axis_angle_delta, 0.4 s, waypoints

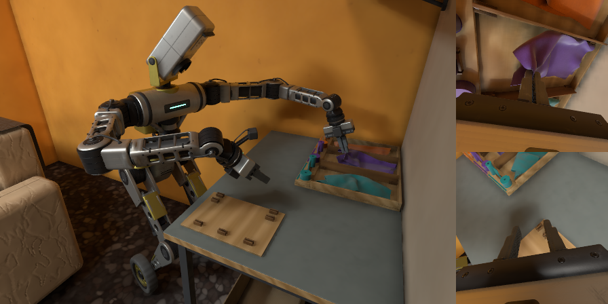R 547 -24 898, 21 71 -67, 96 -28 0, 42. L 576 500 814, 38 12 -92, 87 28 40, 3. Base. Camera 992 -586 1321, -65 63 -44, 70 72 -1

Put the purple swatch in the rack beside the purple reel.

right position: 0.0 0.0 0.0
left position: -1.3 -0.4 -1.7; rotation: -0.25 0.97 0.00 5.4; gripper: 0.6
base: 0.0 0.0 0.0
